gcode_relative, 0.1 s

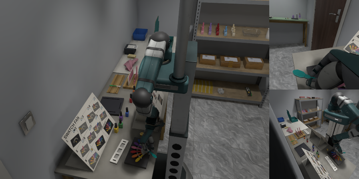R 54 263 72, -41 38 -83, 68 73 0, 0, tips 15 37 124, 16 56 125, 7 45 63. Base. Camera -74 1110 1193, 20 -77 -60, -97 -23 -3

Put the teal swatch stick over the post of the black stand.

G91 G1 X1.6 Y-0.3 Z0.0 A-0.5 B-0.2 C0.1 S0.0
